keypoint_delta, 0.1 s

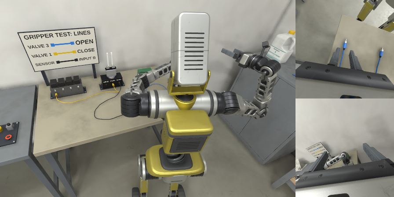R 462 409 837, -55 7 83, 82 24 53, 110. L 265 799 929, 19 91 -37, -90 0 -44, 30. Base. Camera 860, 5 68 73, 100 -7 0

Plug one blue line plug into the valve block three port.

L501503499500500500500500500 B500500500
